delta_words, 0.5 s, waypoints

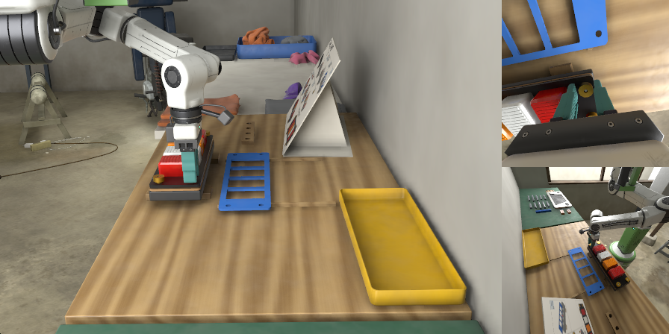R -144 459 1211, 1 100 0, -2 0 -100, 32. Base. Camera 533, -1 35 94, 100 3 0

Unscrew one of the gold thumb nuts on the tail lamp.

R right 1 up 1 cw 12 close 32 B500500500
